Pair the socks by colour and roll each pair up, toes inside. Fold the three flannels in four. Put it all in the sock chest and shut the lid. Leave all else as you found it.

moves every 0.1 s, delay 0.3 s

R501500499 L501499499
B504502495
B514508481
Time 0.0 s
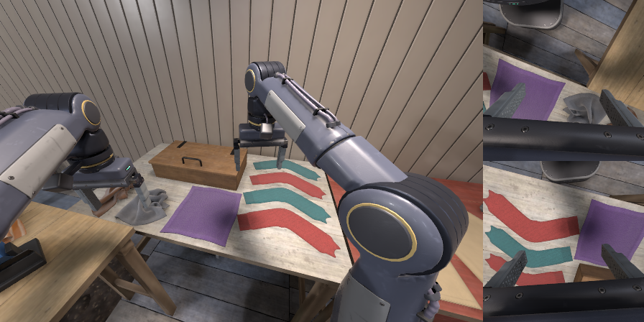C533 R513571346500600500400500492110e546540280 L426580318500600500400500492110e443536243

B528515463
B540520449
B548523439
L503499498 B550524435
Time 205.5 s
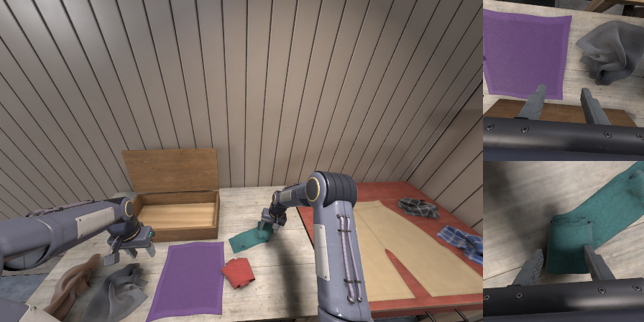C533 R534690373482598502403482516060e555571323 L416646321501600500400501493051e429539260

R499505500501501500500
R499503499
R499501498500500500500
hold
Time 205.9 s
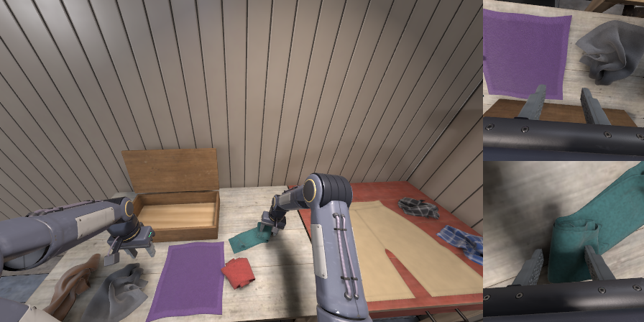C533 R534695373482598503403482516060e555574325 L416646321501600500400501493051e429539260

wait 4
R500501499
hold
hold
hold
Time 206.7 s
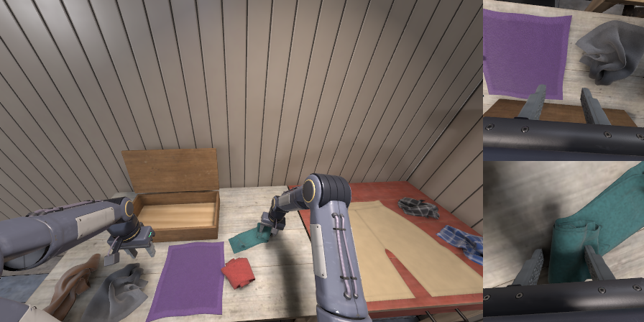C533 R534696373482598503403482517060e555575325 L416646321501600500400501493051e429539260

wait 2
R499500500500500500485
R495499500
R492498500500500500469
R491498501
R492498501500500499460
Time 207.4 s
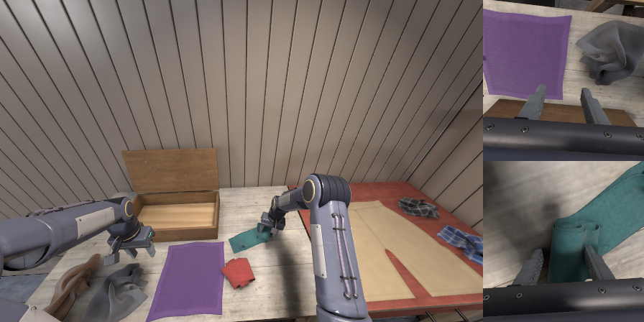C533 R533696373482598503403482517060e555575325 L416646321501600500400501493051e429539260

R492498501
R493499500500500500490
R495500500500500500492
R497500500500500500492
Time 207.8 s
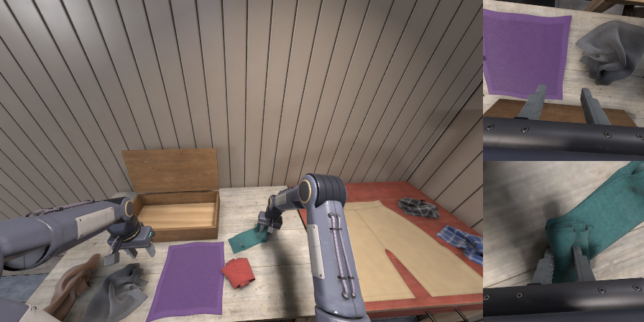C533 R529695373483598503403482517019e552575325 L416646321501600500400501493051e429539260

R499500500500500500491
R500500499500500500491
R500500499500500500493
R500500499500500500494
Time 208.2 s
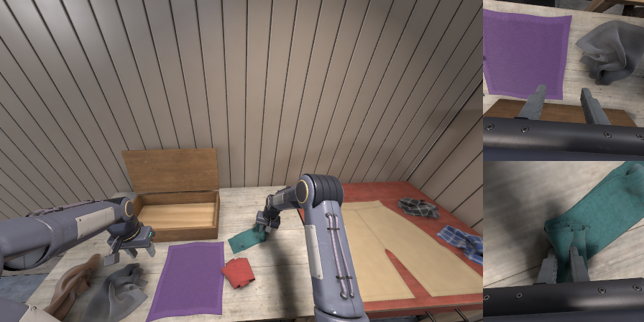C533 R528695374483598503403483517017e550575326 L416646321501600500400501493051e429539260

R500500499500500500494
R500500499500500500494
R500500499500500500495
R500500499500500500495
R500500499501500500495
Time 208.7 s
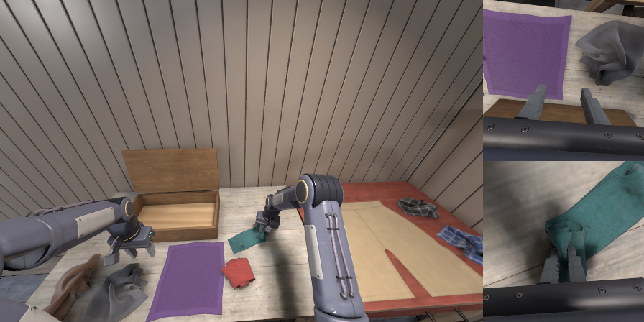C533 R527695374483598503403483517010e550575326 L416646321501600500400501493051e429539260

hold
hold
R500498499499499498500
R499496500498498494500
R498493500498496489500
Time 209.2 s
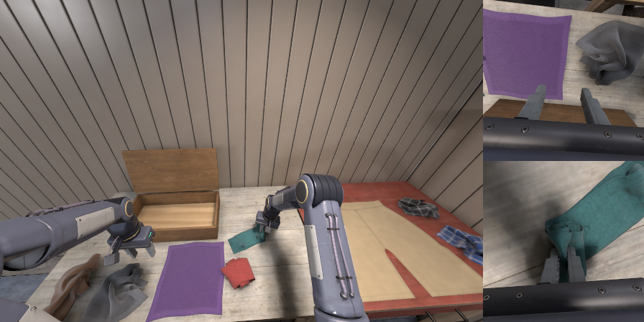C533 R527695374483598503403483517010e550575326 L416646321501600500400501493051e429539260

R496491499498494485500
R495489499499493484500
R494489499499492484500
R493489499500492484500
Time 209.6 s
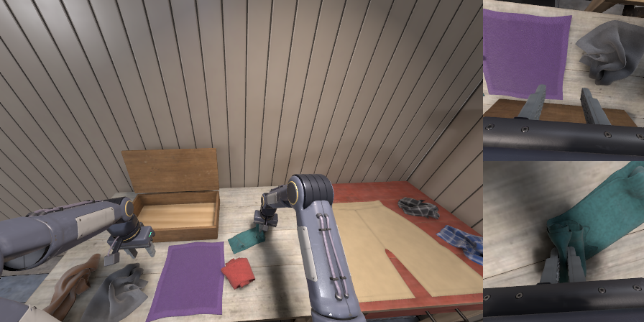C533 R527693374494600500401494513010e544574325 L416646321501600500400501493051e429539260

R491489498500492483500
R491490498500491484500
R491492498500491484500
R490496499501491484500
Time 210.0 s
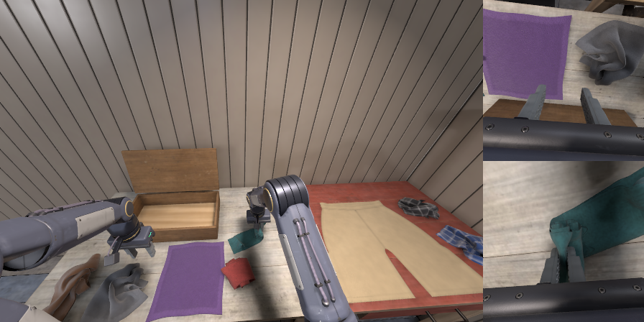C533 R524689373517599500401517502010e528574321 L416646321501600500400501493051e429539260

R489499498502491484500
R490500498503492485500
R490501497503492485500
R489502497503491485500
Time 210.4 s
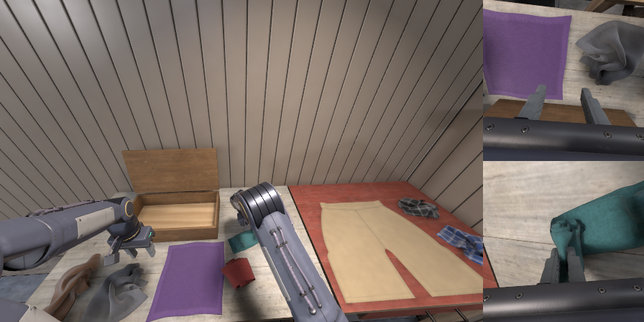C533 R519686373539592504409540490010e512577317 L416646321501600500400501493051e429539260

R489503497503492485500
R489504497503493485500
R490506498504493486500
R491507498504494488500
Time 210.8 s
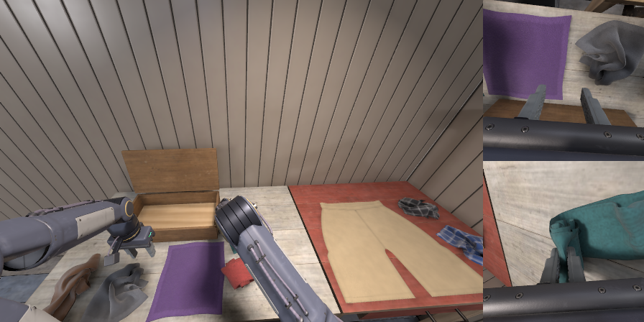C533 R515687372557581514421559481010e499584311 L416646321501600500400501493051e429539260

R492507498503495490500
R494506499503496492500
R496505499502497494500
R498502499
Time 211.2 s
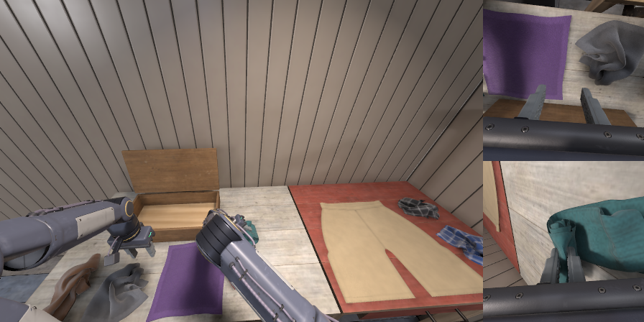C533 R510690372570568523436574479010e488594305 L416646321501600500400501493051e430539260

hold
hold
hold
hold
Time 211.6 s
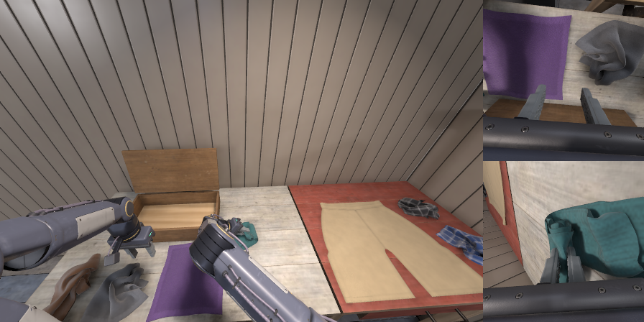C533 R509692372574562527442578478010e483600303 L416646321501600500400501493051e430539260

hold
R502499499
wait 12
R506499502
R513499504
R519499506
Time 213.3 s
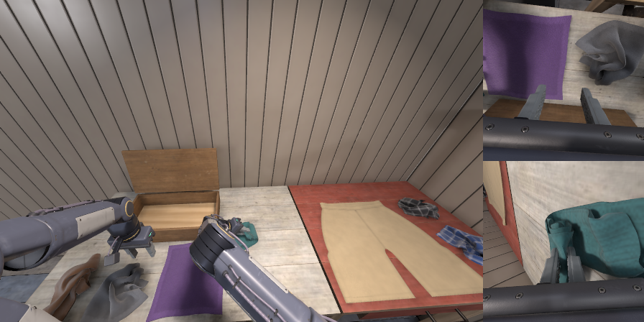C533 R509692372573562527442578478010e483600303 L416646321501600500400501493051e430539260

R522499507
R521499506
R518499505501500499500
R513499504
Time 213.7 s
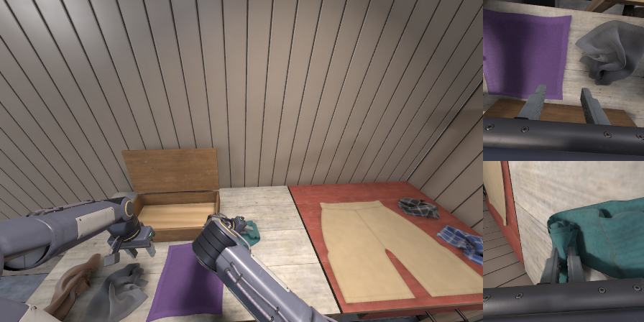C533 R514692374573562527442578478010e485599304 L416646321501600500400501493051e430539260

R509499502
R505499501500500499500
R501500499501499498500
R498501498501498497500
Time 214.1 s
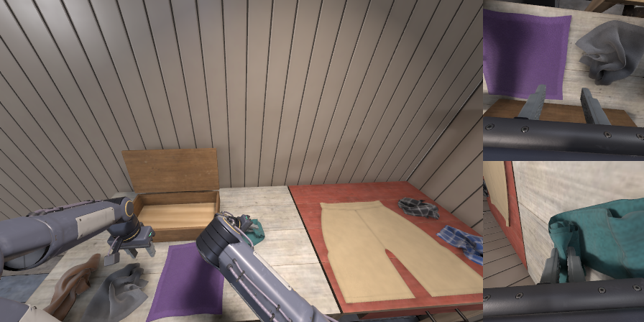C533 R521691376574561528442579479010e487598307 L416646321501600500400501493051e430539260

R495502497501498497500
R495502497501498498500
R496502497501499498500
R498501498
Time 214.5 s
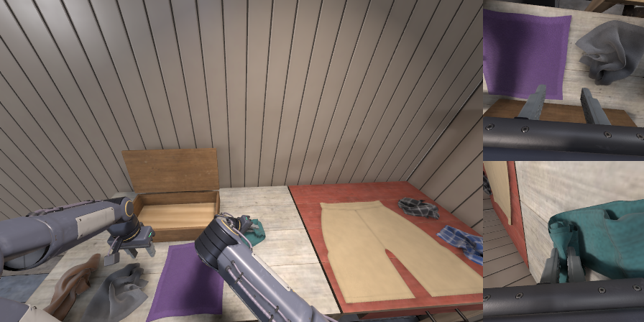C533 R520692376575559529445581478010e486600306 L416646321501600500400501493051e430539260

hold
hold
hold
R501496499500499500520
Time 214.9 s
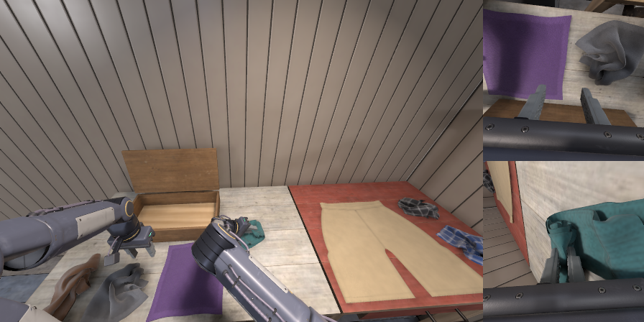C533 R519693375576557531447582479010e484602304 L416646321501600500400501493051e430539260

R500494499
R498495498499500503500
R496498497497500507500
R494499496496500511500
R491499495494500514500
R490497495493500516500
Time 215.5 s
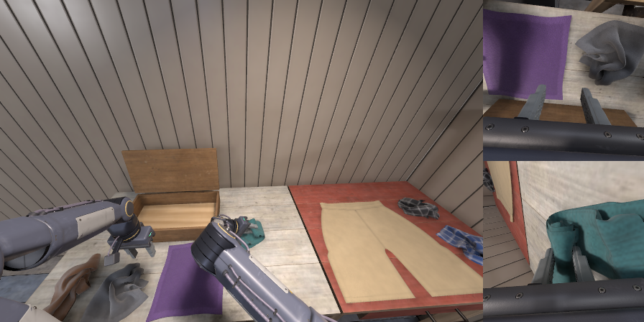C533 R518691375575558531446581478030e484600304 L416646321501600500400501493051e430539260

R491496496493500516500
R494494497494500517500
R497491497494500517504
R498488498493500517500
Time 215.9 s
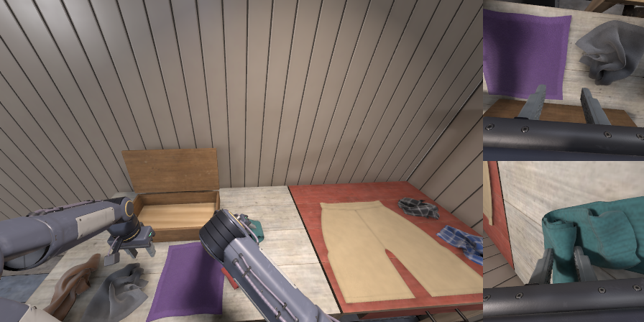C533 R514691374563574526432568472030e491590307 L416646321501600500400501493051e430539260

R499488498493500516506
R500489499493500516500
R501491499493500516506
R504492501493501517500
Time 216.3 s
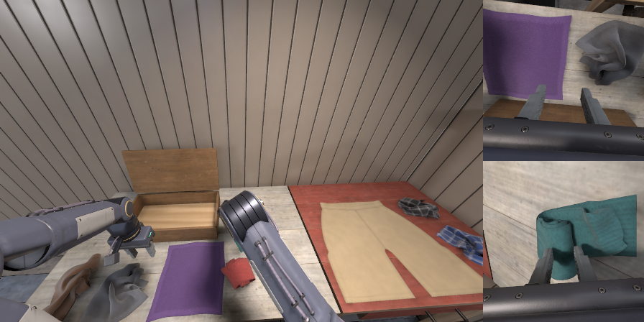C533 R512688373543589518418546466030e504578312 L416646321501600500400501493051e429539260

R508494502494501516507
R513495503494501516500
R516495504494502516504
R518496506494502515500
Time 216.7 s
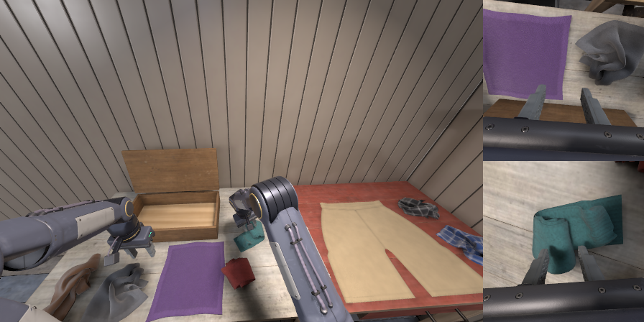C533 R512684373520598508410522463042e521571317 L416646321501600500400501493051e429539260

R517497506495501513500
R515498505496501510500
R511499502497501507500
R505499501499500504500
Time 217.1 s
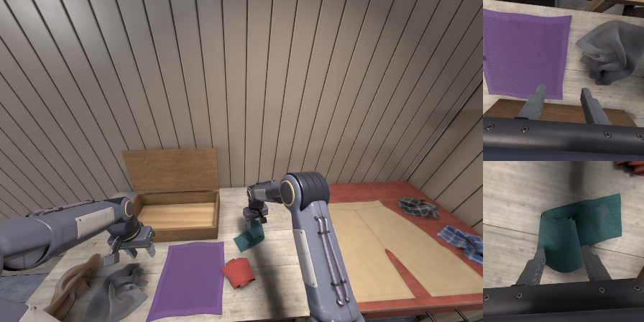C533 R518682375498600499407498464053e540570321 L416646321501600500400501493051e429539260

R502499500500500501503
hold
hold
hold
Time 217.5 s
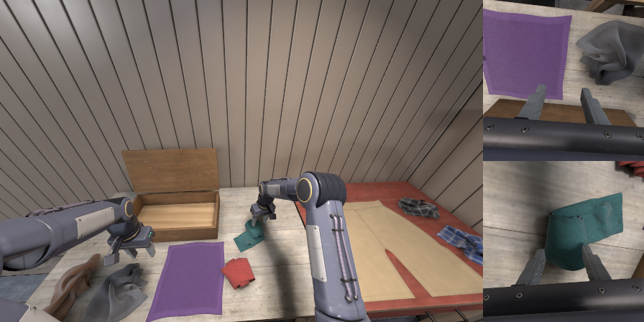C533 R522681377487599495407486465053e550572323 L416646321501600500400501493051e429539260

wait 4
R499500498
hold
hold
hold
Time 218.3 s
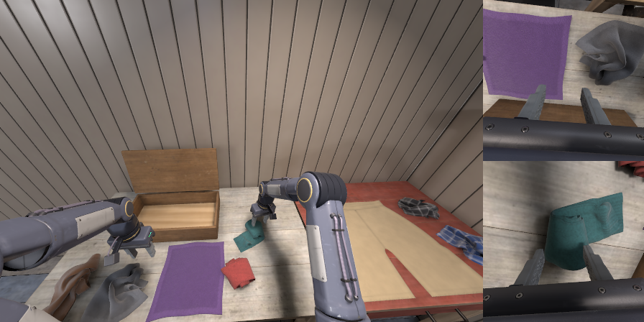C533 R522681377487599495407486465056e550572323 L416646321501600500400501493051e429539260

R496500499501499498500
R492502498502498495497
R487505497504497492500
R484508496505497490500
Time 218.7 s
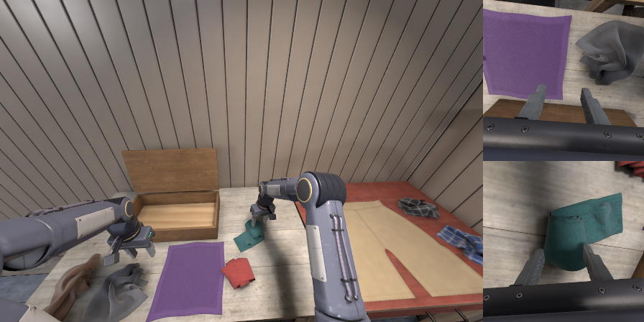C533 R522682376487599495407486465056e550572323 L416646321501600500400501493051e429539260

R486510497505497488496
R489511498505497488500
R492513499505497489500
R495514499504498492500
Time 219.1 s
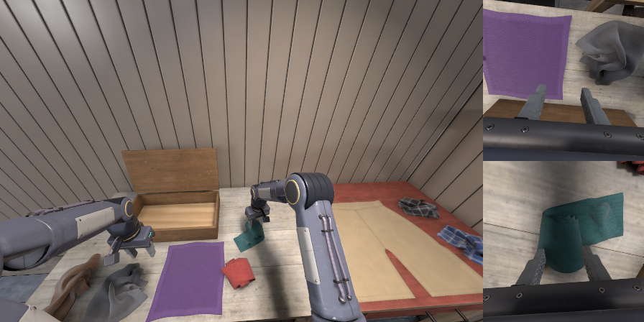C533 R517684376498600500408498462053e540571323 L416646321501600500400501493051e429539260

R497514499502499495500
R498513500501499497500
R499511499501499499500
R500508499
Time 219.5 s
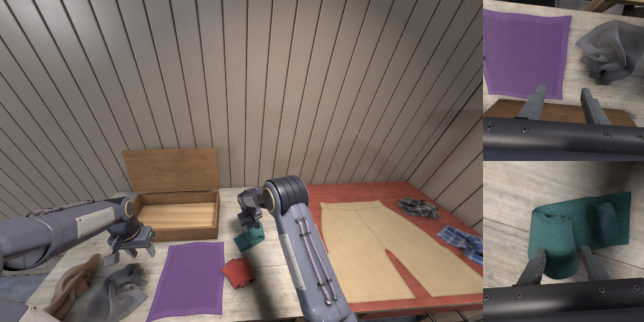C533 R513690375513599506410514458052e526575322 L416646321501600500400501493051e429539260

R500506499
R500504499
hold
hold
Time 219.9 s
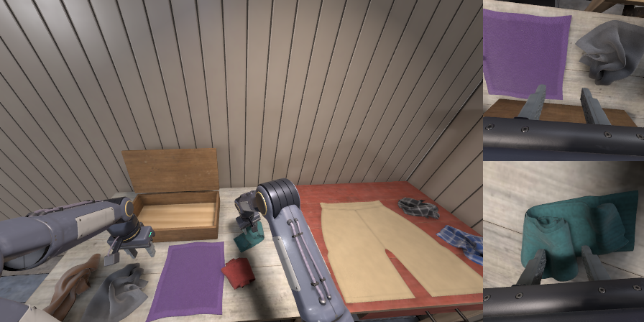C533 R513694375515599507411517458052e523578322 L416646321501600500400501493051e429539260

hold
R503500500500500500487
R506500501500500500474
R508499502
R508499503500500501462
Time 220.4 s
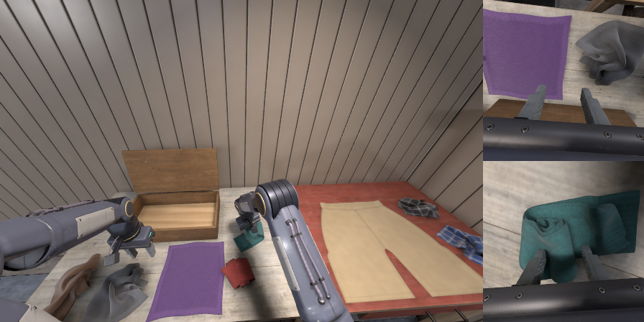C533 R512695375516598508411517458052e523578323 L416646321501600500400501493051e429539260

R508499503
R507499502500500500490
R505499501500500500490
R504500500500500500493
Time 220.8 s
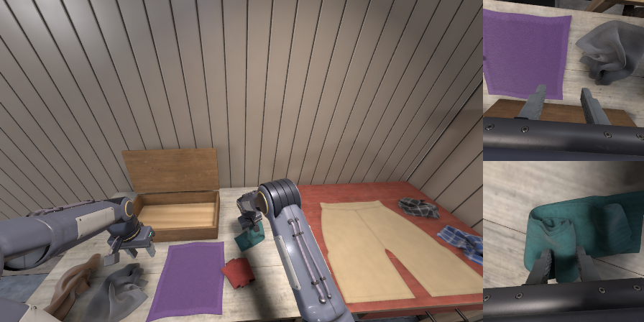C533 R515695377515598508411517458029e524578323 L416646321501600500400501493051e429539260

R503500499500500500491
R502500499500500500490
R500500499500500500495
R500500499499500500495
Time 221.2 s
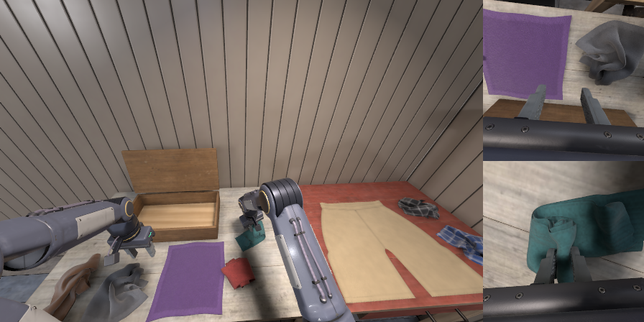C533 R517695378516598508411518458014e526578324 L416646321501600500400501493051e429539260

R500500498499500501494
R501500499500500501494
R501500499500500500495
hold
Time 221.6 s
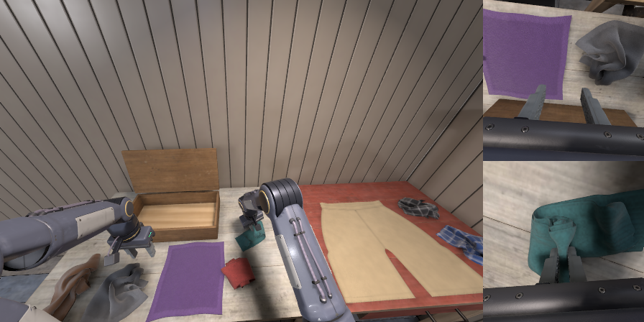C533 R517695378516598507411518458012e526578324 L416646321501600500400501493051e429539260

hold
hold
R501498499499501503500
R502495499498503506500
R504491500496505510500
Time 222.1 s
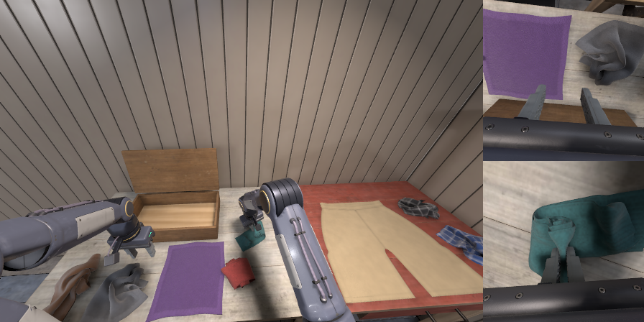C533 R517695378516598507411517458008e526578324 L416646321501600500400501493051e429539260

R506489500495506514500
R508488500495507516500
R508489500495508515500
R510490501496509514500
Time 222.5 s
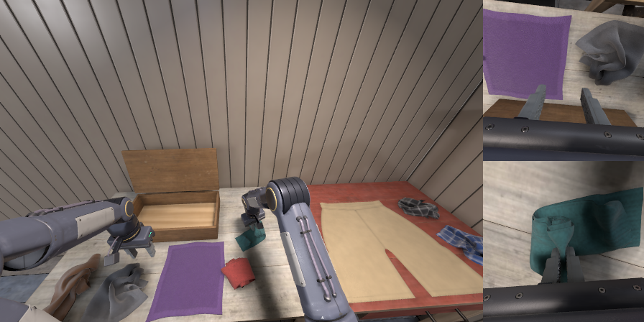C533 R518693378508600504409509461008e532577325 L416646321501600500400501493051e429539260

R512490502496509515500
R513492501496509515500
R513493501496509515500
R513496500497509515500
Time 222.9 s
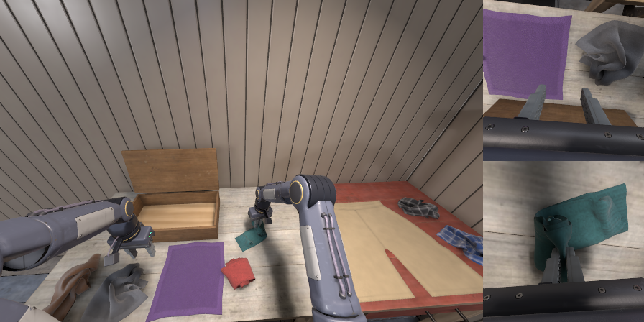C533 R521688378487599497405487471008e548576326 L416646321501600500400501493051e429539260

R513498501498509515500
R513501500499508515500
R513503500499508515500
R513504500499508515500
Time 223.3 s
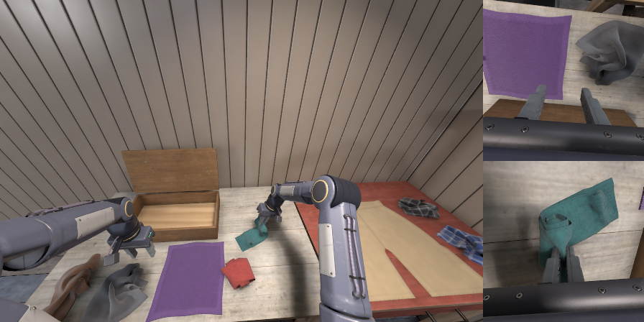C533 R526686379465594495408465485008e564578326 L416646321501600500400501493051e429539260

R512504500499508515500
R512505500500508514500
R512507500500507513500
R510508499501506511500
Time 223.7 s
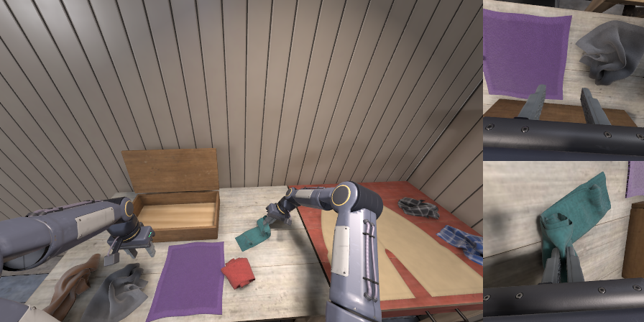C533 R532687379445584499416445497008e579584324 L416646321501600500400501493051e429539260

R508507499501506509500
R506506499500504507500
R504504499500503505500
R502502499
